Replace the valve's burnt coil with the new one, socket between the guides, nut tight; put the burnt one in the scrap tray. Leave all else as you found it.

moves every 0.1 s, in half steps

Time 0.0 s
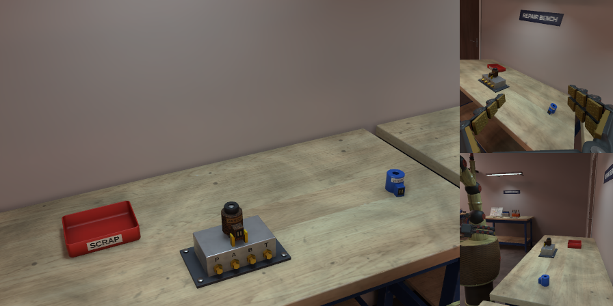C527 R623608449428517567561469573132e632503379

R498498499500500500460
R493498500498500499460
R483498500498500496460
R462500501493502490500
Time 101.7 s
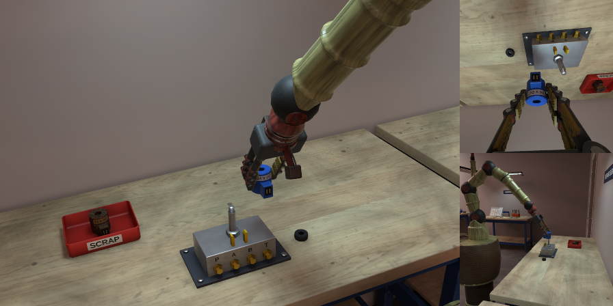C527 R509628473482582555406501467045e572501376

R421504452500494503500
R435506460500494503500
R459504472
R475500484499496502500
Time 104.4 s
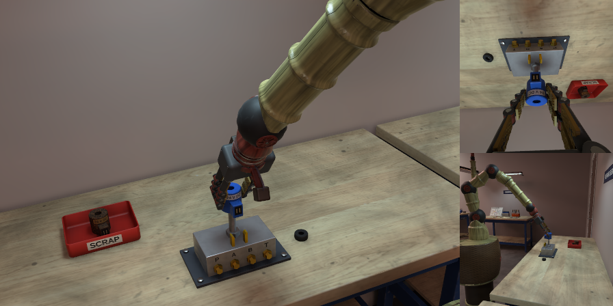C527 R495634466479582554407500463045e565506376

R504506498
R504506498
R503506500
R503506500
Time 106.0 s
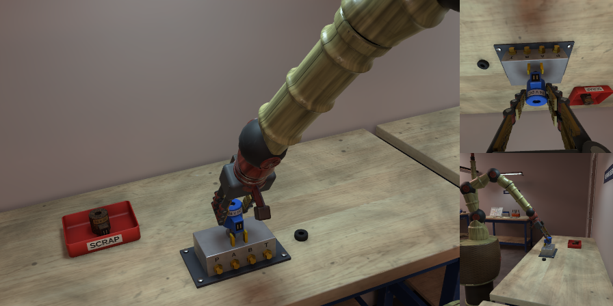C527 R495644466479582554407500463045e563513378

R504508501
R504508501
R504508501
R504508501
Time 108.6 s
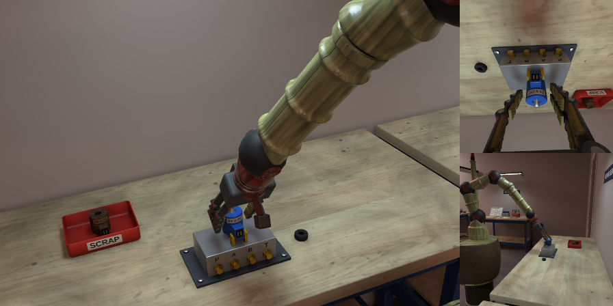C527 R495648466479582554407500463064e563517378

R509484492
R510466483
R515450476500502500488
R523444479498502499500
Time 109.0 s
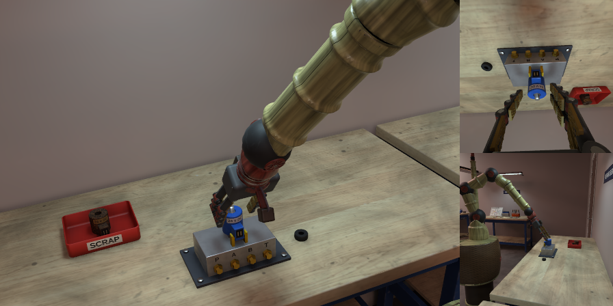C527 R497641462479581554407500464064e566512375

R531450488496500499500
R544464510488500496500
R559480528483500493500
R566492542480500490500
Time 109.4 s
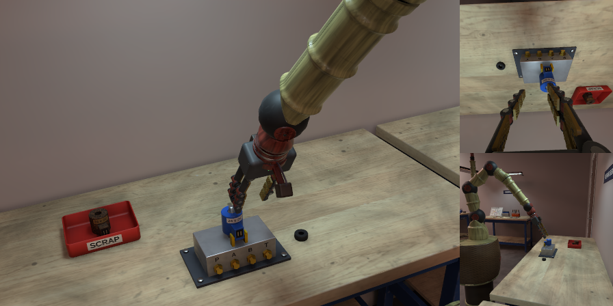C527 R507634464481586547407500463052e568501377

R570496547480500490500
R576500549478500489500e498480560
R584508552474498488500
R580522549471498489500
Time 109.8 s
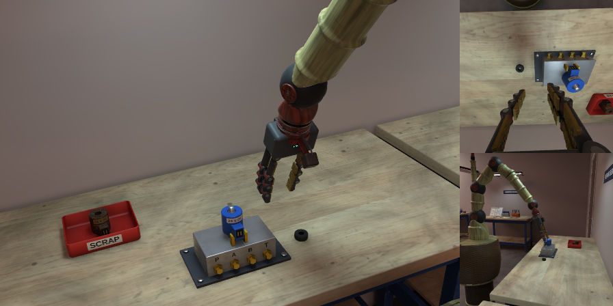C527 R521635473487594533407500463052e568495389

R570544544471498489500
R553568532472498487500
R537584520472500487500
R524584511477500488500
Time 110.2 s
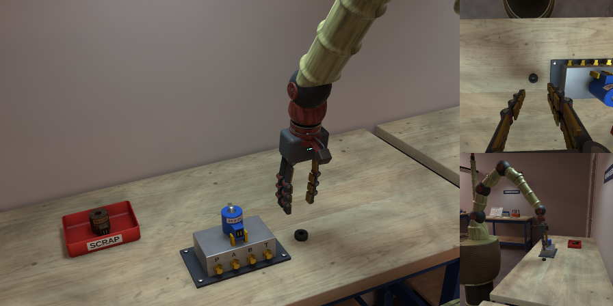C527 R533651481496600509408500462052e565503407

R514572505482500491500
R510552500489500494500
R507532498492500497500
R504514498
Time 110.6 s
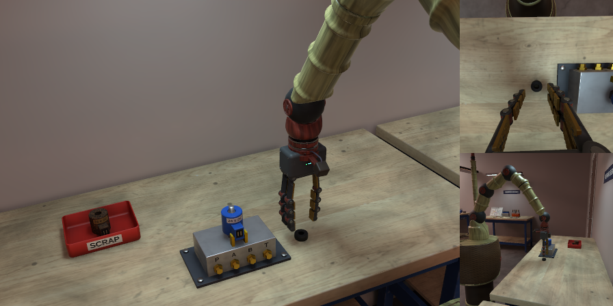C527 R534662481500600500408500461052e561512418

hold
hold
hold
hold
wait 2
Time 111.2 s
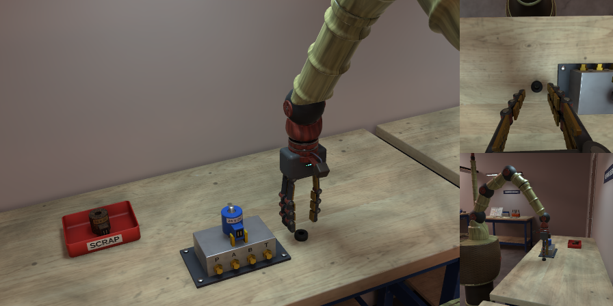C527 R534662481500600500408500461052e561513419

hold
R500496497
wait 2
R500498497
hold
R500498497500500500494
R501504498
R501512498
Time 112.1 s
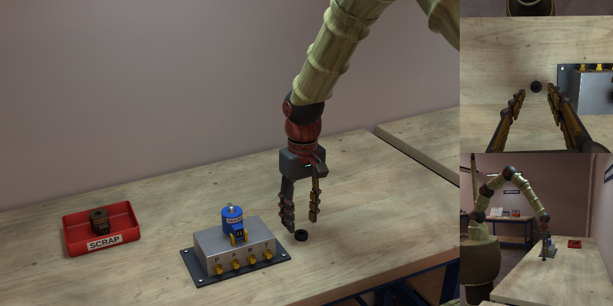C527 R534663481500600500408500461052e561513419

R501526498
R500532497
R500530497
R500518497501500498500
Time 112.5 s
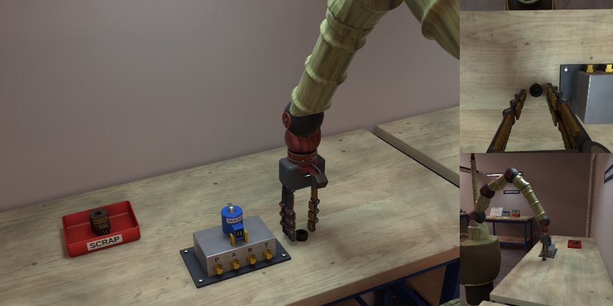C527 R534669481500600500408500461046e559517422

hold
R501500496500500500500
R501496498
R501496498500500500473
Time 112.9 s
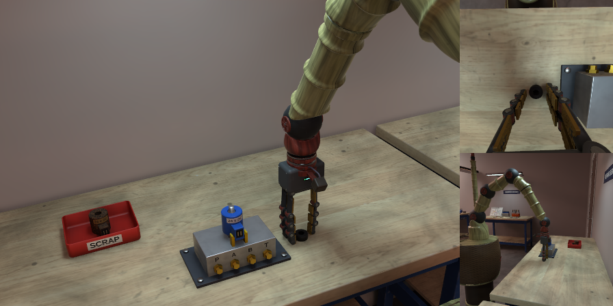C527 R534670481500600500408500461047e559518423

hold
hold
hold
hold
R501498498
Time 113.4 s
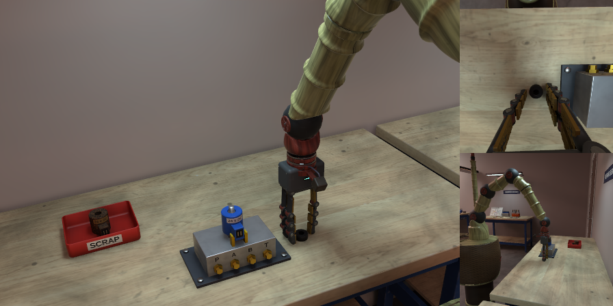C527 R534670481500600500408500461043e559518423

hold
hold
hold
hold
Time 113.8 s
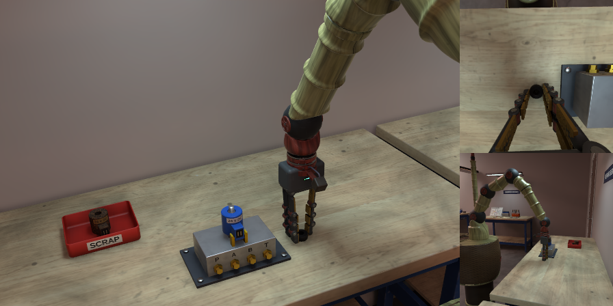C527 R534670481500600500408500461031e559518423

hold
hold
hold
hold
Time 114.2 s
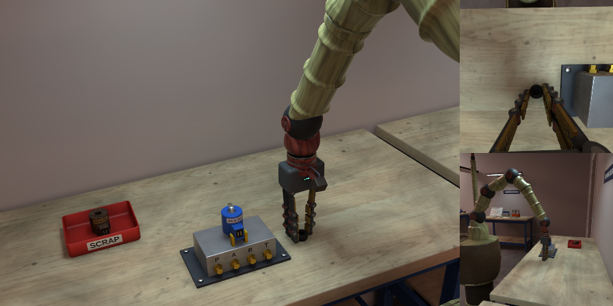C527 R534670481500600500408500461031e559518423

R501490498500492500500
R501480498500482500500
R501462498500466500500
R500448497500450500500
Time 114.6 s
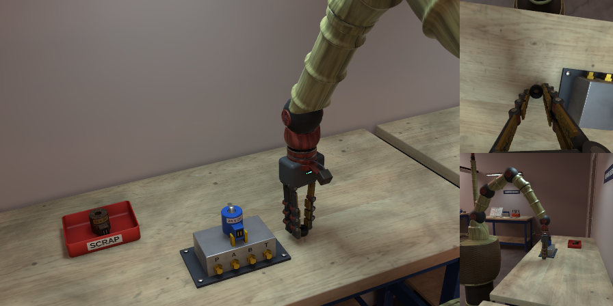C527 R534665481500600500416500445031e560516421

R500432497500432500500
R500422497500420500500
R498416499500414500500
R498416499500412500500
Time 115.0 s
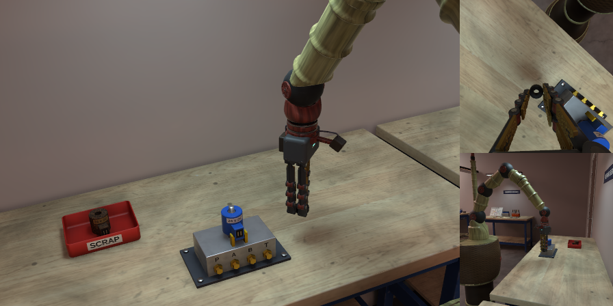C527 R534650481500600500461500408031e563508414

R494424495500410500500
R488432493500412500500
R480442490500416500500
R474452488500420500500
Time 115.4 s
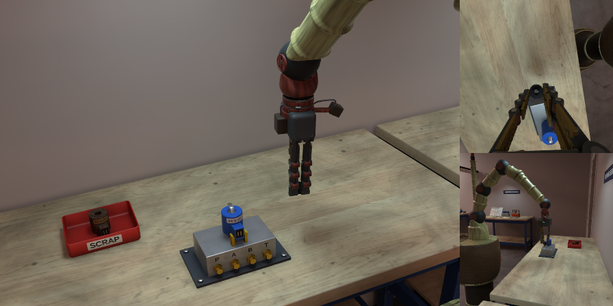C527 R531636480500600500523500403031e565502406

R465462484500422500500
R457470481500420500500
R448478476500418500500
R439484472500414500500
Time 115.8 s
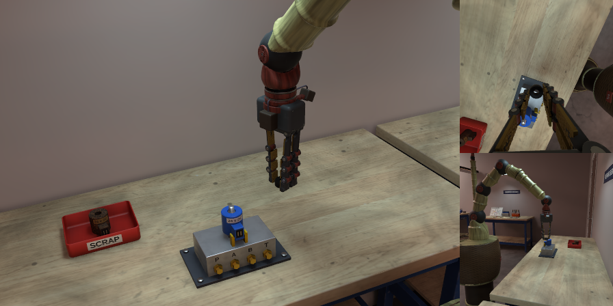C527 R521631476501600500573500432031e563500402

R428490469500412500500
R425496467499412502500
R427498468499412502500
R431498469500416503500
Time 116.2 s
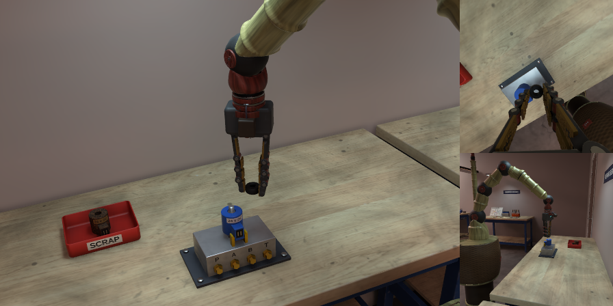C527 R505631470501600500600499490031e556501401

R441498472500428503500
R454500478500440503500
R470506487499452502500
R483512493499460502500
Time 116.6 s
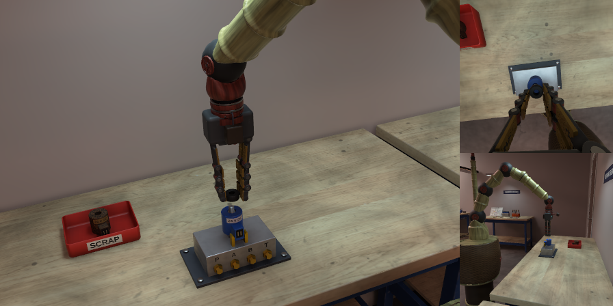C527 R495632466501600500595499532031e551503400

R495514496499470502500
R501512498502480501500
R504506498502490501500
hold
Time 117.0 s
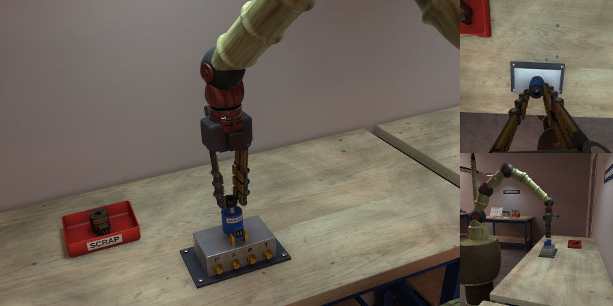C527 R495635466500600500590500544031e550504400

R503496500
hold
hold
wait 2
R504496501
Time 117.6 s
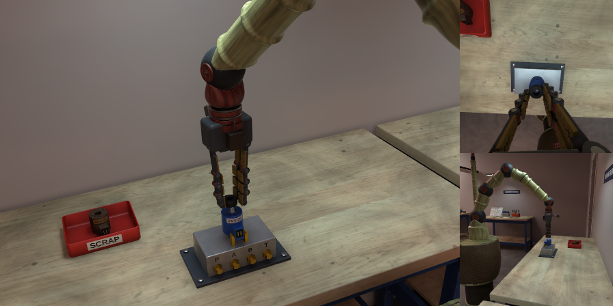C527 R495635466500600500590500544031e550504400

hold
R504498501
hold
hold
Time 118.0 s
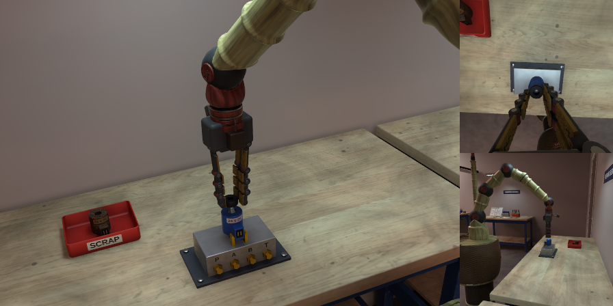C527 R495635466500600500590500544031e550504401

R503496500500502500500
R503500500500516500500
R503504500500530500500
R503506500500538500500
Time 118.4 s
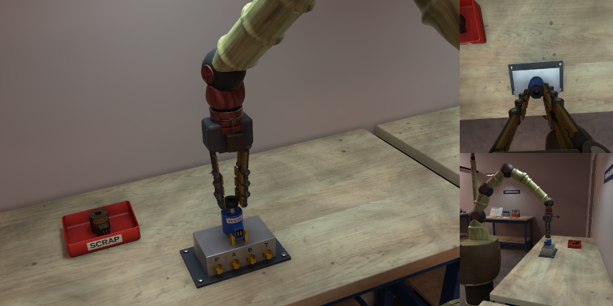C527 R495636466500600500595500530031e549504401

R503506500500538500500
R503506500500538500500
R503506500500538500500
R503506500500540500500
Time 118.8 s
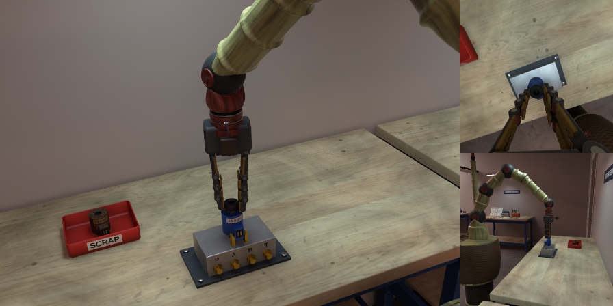C527 R495638466500600500600500502031e549505402

R503506500500536500500
R504504498500522500500
R506500499499508502500
hold
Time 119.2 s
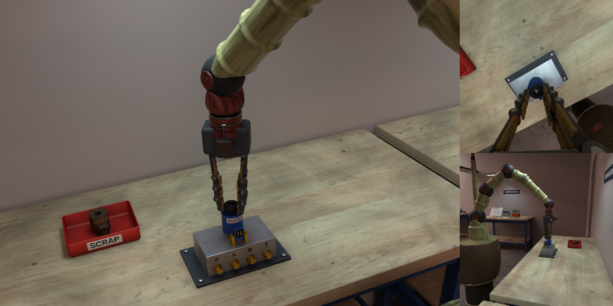C527 R495638466500600500599500488031e548505402

hold
R506500499500544500500
R506500499500588500500
R506500499499608502500
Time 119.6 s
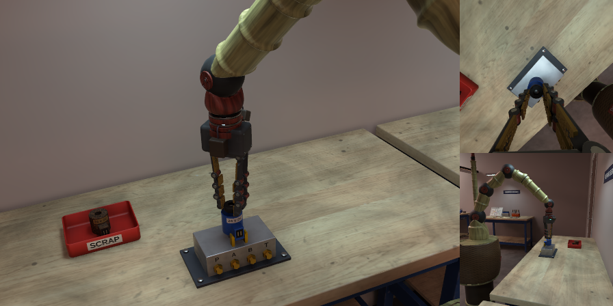C527 R495638466500600500587500450031e548505402

R508500499500608500500
R508500499500608500500
R510500497500608500500
R511500496500610500500
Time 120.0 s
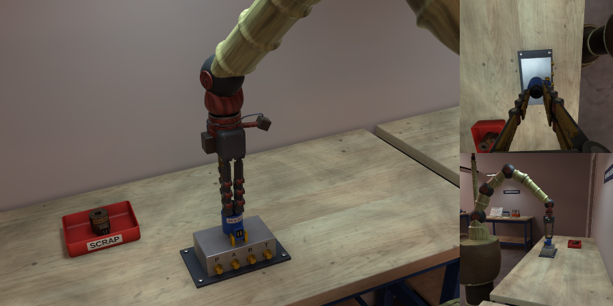C527 R494638467500600500525501403031e548505402

R511500496498610499500
R512500494498610499500
R510500493498608499500
R512500491496608499500
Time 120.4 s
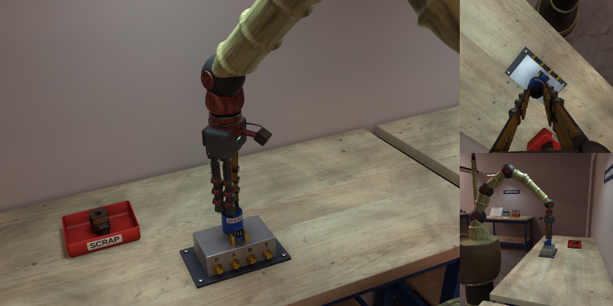C527 R494638467499600502449501414031e549505401

R510500490496610499500
R511500488496610499500
R510500487496610499500
R508500486494608501500
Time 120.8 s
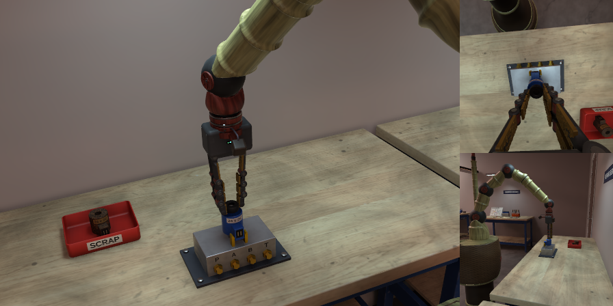C527 R495639468500600502403501477031e549505401

R507500488494608501500
R505500486494608501500
R505500486496610502500
R502500487496610502500
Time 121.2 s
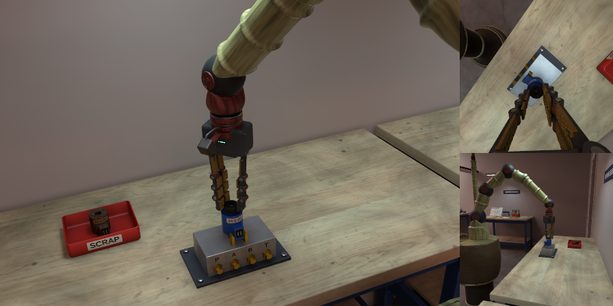C527 R496639467501600502416500554031e549505401

R502500487496608502500
R500500487496608502500
R498500489498610503500
R498500489498610503500
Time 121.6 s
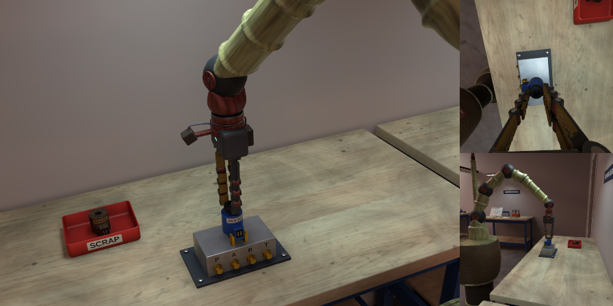C527 R496639467500600501479499598031e549506402

R497500490499608502500
R496500492497608500500
R498500493497602500513
R496500495499572502500
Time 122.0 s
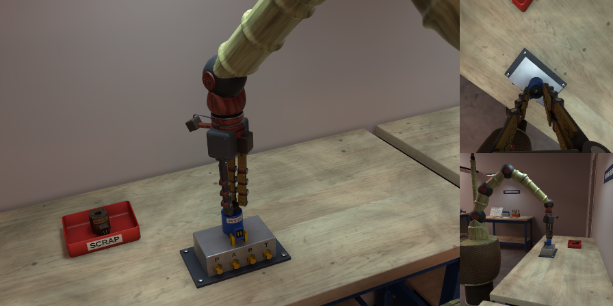C527 R496639466501600501551499586031e549506402

R498500496499536502500
hold
hold
R503496500499500502500
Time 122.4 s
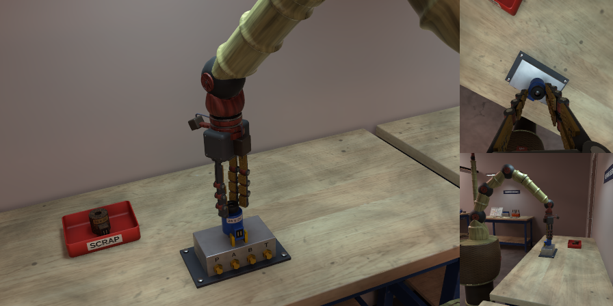C527 R495639466500600500559499581044e548506402

hold
hold
hold
hold
R503496500500454500500
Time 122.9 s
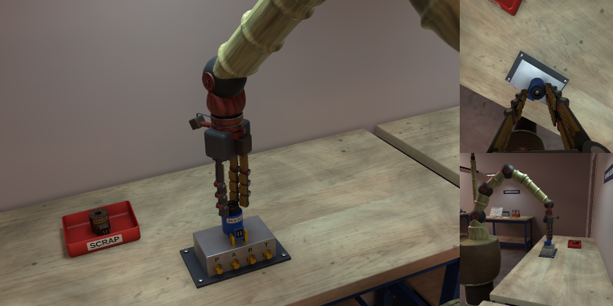C527 R495639466500600500559500581044e549506402

R504496498500408500500
R504496498502388501500
R503496500502388501500
R503496500500388500500
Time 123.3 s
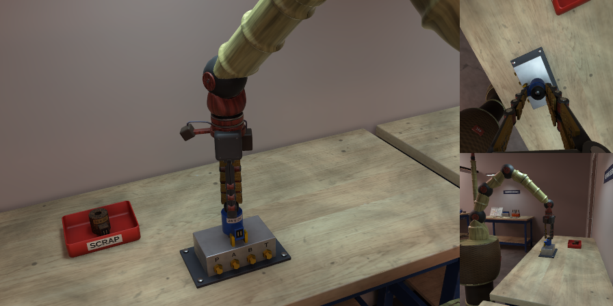C527 R495639466500600500489500599044e549506402

R501496498500386500500
R501496498500386500500
R503496500502388501500
R503496500502388501500
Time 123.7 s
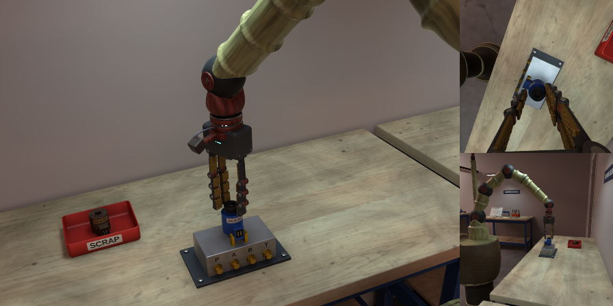C527 R495639466500600500420500559044e549506402

R503496500500388500500
R503496500500386500500
R503498500500386500500
R503496500502388501500
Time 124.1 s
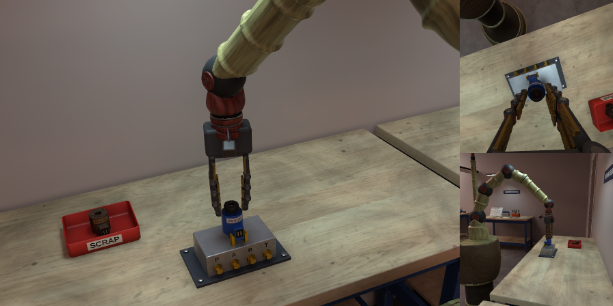C527 R495639466500600500402500481044e549506402

R503496500502388501500
R503496500500388500500
R503498500500386500500
R503498500502386501500
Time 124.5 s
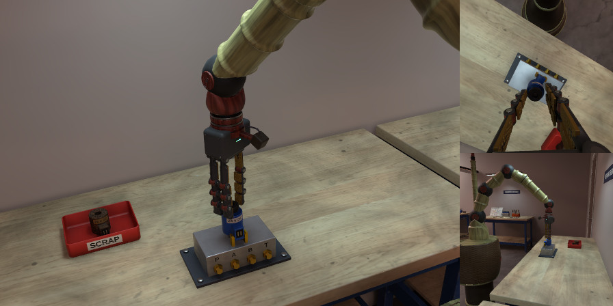C527 R495639466500600500439500421044e549506402

R503496500502388501500
R503496500500388500500
R503496500500388500500
R503496500502388501500
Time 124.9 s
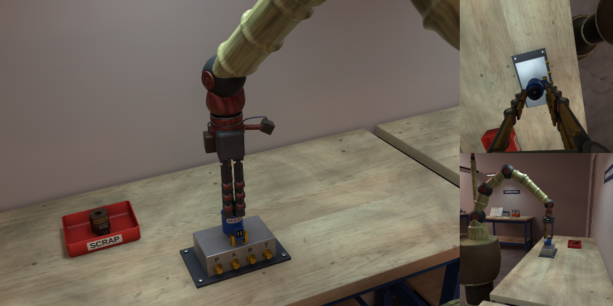C527 R495639466500600500527499404044e549506402

R503496500502386501500
R503496500502386501500
R503496500502388501500
R503496500500388500500
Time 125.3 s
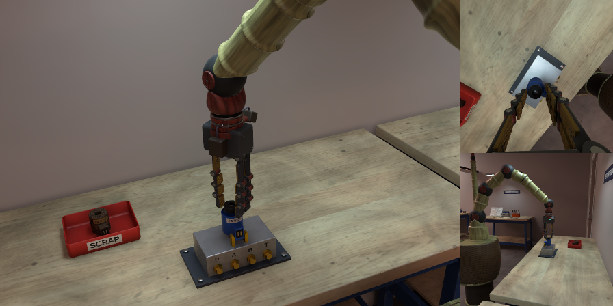C527 R495639466500600500584500446044e549506401

R503496500500388500476
R503496500502386501500
R503496500502394501500
R503496500500434500500
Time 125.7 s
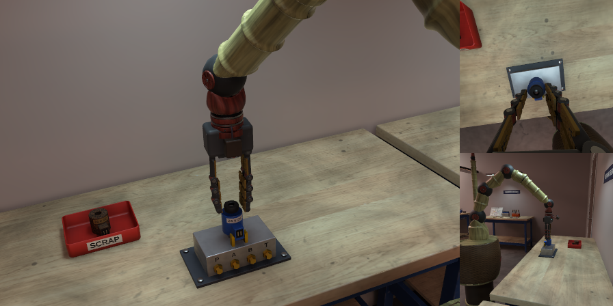C527 R495638466500600500594500534044e549506401

R503498500500476500500
R503498500
hold
hold
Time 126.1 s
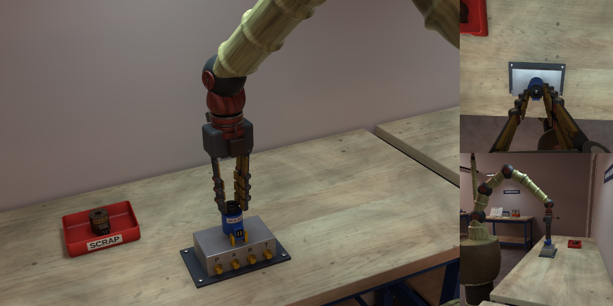C527 R495638466500600500590500544032e549506401

hold
hold
hold
R501496498
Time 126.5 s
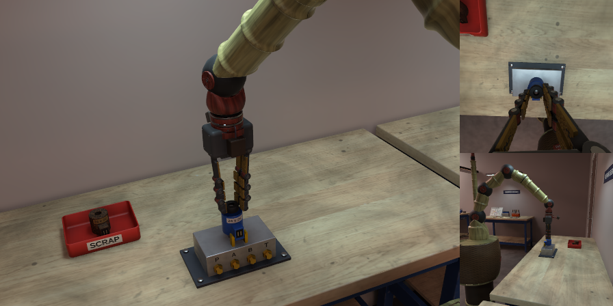C527 R495638466500600500590500543031e549506401

hold
hold
R500496497499544502500
R500496497499590502500
R502496497499612502500
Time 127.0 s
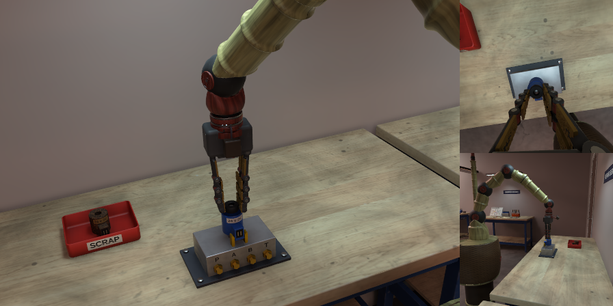C527 R495638466500600500599500514031e549506401

R502496497499612502500
R504496498499612502500
R505496496499612502500
R505496496497612500500
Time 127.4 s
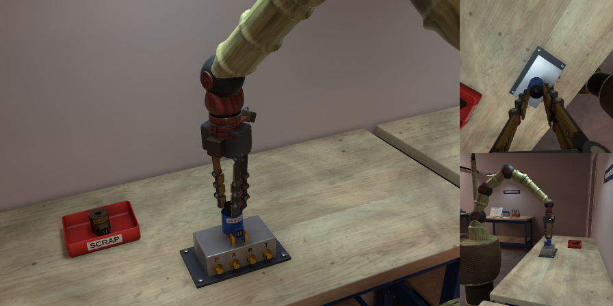C527 R494639466500600501578500437031e549506401

R508496496497612500500
R508496496497612500500
R509496494498612499500
R509496492498612499500
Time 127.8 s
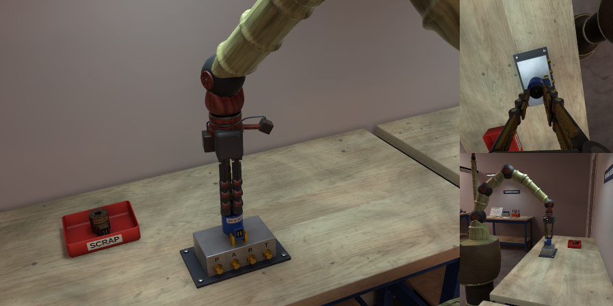C527 R494639467500600501507501400031e549506401

R509496492497608500500
R509496492497582500500
R510496490497554498500
R508496489497540498500
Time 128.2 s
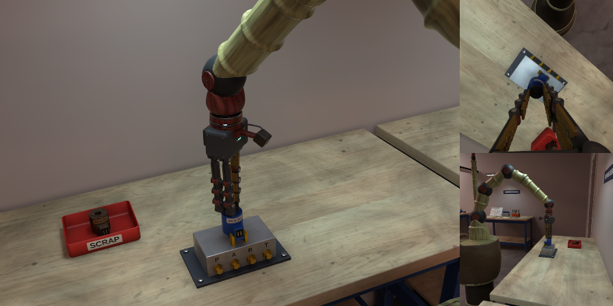C527 R494639467499600502449501414031e550506401

R508496489496538499500
R508496489496538499500
R508496489496542499500
R507496488496568499500
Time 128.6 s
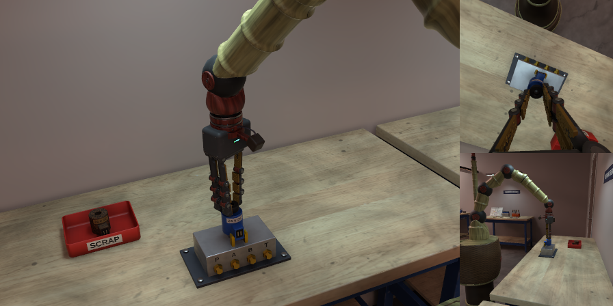C527 R495639467499600502426501432031e550506400

R507496488494594498500
R507496488494608501500
R505496486494612501500
R505496486494612501500
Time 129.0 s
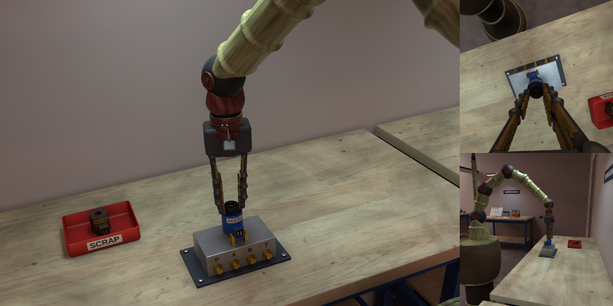C527 R495639467500600502401500490031e549506400

R503496485494612501500
R502496487496612502500
R501496486496612502500
R500496487496612502500
